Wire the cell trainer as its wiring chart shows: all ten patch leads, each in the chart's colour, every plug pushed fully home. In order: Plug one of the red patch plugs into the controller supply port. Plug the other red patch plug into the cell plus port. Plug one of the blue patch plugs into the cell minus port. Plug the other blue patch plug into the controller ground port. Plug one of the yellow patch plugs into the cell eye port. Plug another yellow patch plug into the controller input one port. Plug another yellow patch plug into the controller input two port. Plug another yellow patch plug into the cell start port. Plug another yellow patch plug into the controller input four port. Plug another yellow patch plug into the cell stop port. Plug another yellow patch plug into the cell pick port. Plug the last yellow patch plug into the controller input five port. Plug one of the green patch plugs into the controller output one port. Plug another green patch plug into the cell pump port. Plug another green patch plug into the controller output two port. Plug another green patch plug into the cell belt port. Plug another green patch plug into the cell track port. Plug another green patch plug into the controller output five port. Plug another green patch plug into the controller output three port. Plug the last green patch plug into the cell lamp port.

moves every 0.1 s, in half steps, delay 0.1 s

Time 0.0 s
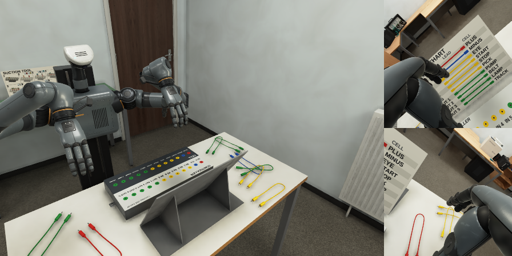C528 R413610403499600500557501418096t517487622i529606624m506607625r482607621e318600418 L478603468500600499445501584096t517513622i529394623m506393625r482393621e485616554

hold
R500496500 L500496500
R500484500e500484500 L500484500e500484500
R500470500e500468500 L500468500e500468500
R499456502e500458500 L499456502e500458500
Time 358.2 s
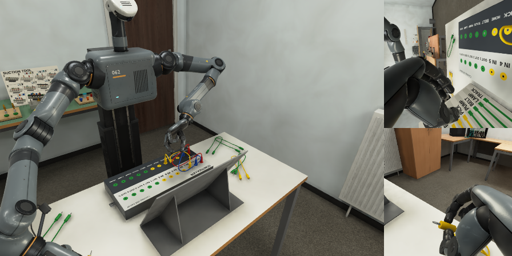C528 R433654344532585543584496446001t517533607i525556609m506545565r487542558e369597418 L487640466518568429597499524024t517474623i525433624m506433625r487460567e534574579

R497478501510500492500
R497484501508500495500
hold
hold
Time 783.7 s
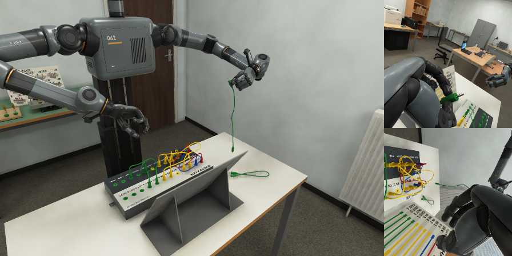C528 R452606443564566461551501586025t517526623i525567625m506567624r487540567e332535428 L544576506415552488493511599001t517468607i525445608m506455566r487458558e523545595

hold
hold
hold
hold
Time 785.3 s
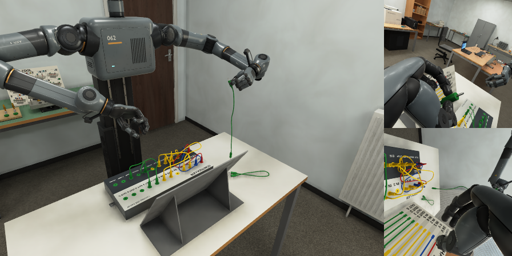C528 R452606443564566461551501586025t517526623i525567625m506567624r487540567e332535428 L544576506415552488493511599001t517467608i525445609m506455566r487458558e523545595

hold
hold
hold
hold
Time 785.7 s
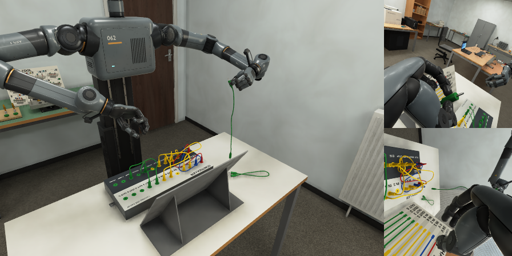C528 R452606443564566461551501586025t517526623i525567625m506567624r487540567e332535428 L544576506415552488493511599001t517467608i525445609m506455566r487458558e523545595

hold
hold
hold
hold
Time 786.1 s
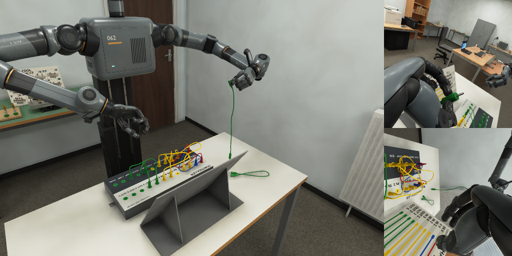C528 R452606443564566461551501586025t517526623i525567625m506567624r487540567e332535428 L544576506415552488493511599001t517467608i525445609m506455566r487458558e523545595

hold
hold
hold
hold
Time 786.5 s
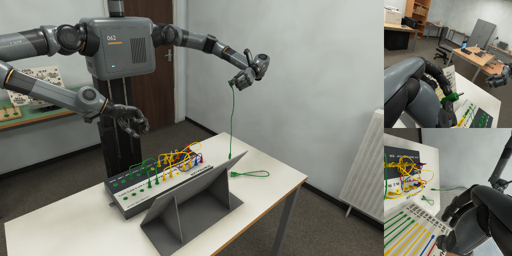C528 R452606443564566461551501586025t517526623i525567625m506567624r487540567e332535428 L544576506415552488493511599001t517467608i525445609m506455566r487458558e523545595

hold
hold
hold
hold
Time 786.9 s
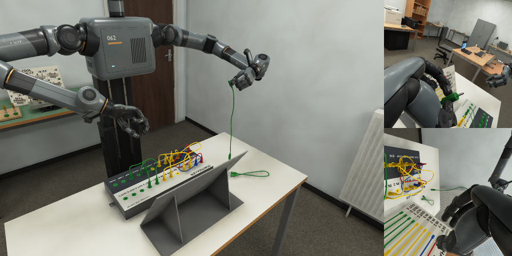C528 R452606443564566461551501586025t517526623i525567625m506567624r487540567e332535428 L544576506415552488493511599001t517467608i525445609m506455566r487458558e523545595

hold
hold
hold
L498498499
L500486493
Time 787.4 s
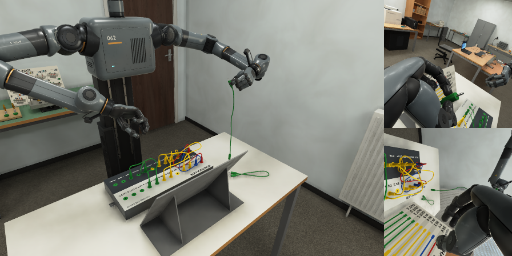C528 R452606443564566461551501586025t517526623i525567625m506567624r487540567e332535428 L544576506415552488493511599001t517467608i525445609m506455566r487458558e523545595

L500470488497502501500
L497456482496502502500
L495448478495502504500
L492448474495504504500
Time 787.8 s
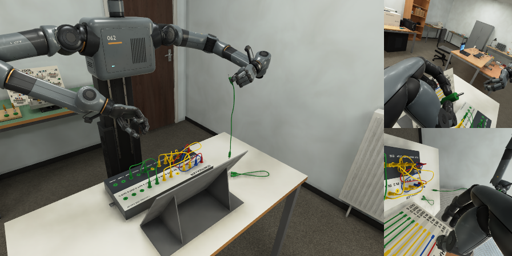C528 R452606443564566461551501586025t517526623i525567625m506567624r487540567e332535428 L544571504415551488493513599001t517467608i525445609m506455566r487458558e524544594

L489448472495504504500
L486448473495502504500
L487448471494502506500
L485452467494502506500
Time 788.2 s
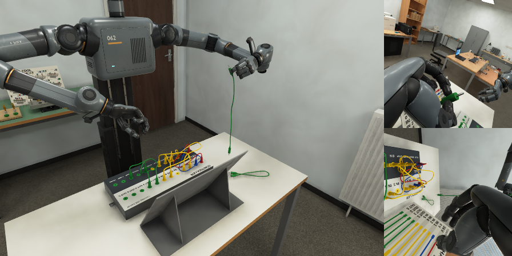C528 R452606443564566461551501586025t517526623i525567625m506567624r487540567e332535428 L542559498413548488495516599001t517467608i525445609m506455566r487458558e526543592

L483458463495504504500
L477460460497504501500
L475460461498504499500
L471462459500504500500
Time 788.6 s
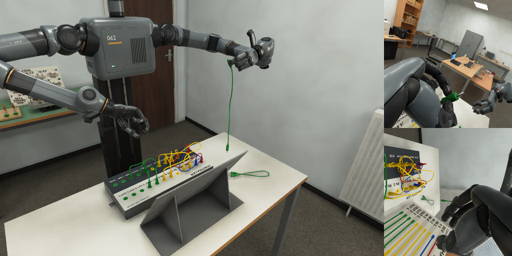C528 R452606443564566461551501586025t517526623i525567625m506567624r487540567e332535428 L538549490412545489498519598001t517467608i525445609m506455566r487458558e529543587

L471466459499504502500
L469468460
L466470460500502500500
L464474459500504500500e510506469
